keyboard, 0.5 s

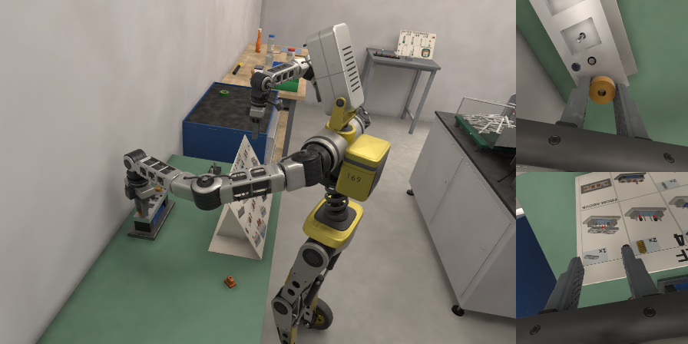R 49 608 1201, 0 100 0, -14 0 -99, 44. L -334 805 918, 0 100 0, 73 0 -68, 28. Base. Camera 910, 5 55 83, 100 -9 0

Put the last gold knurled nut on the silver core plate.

L> a1 s1 e56 x10
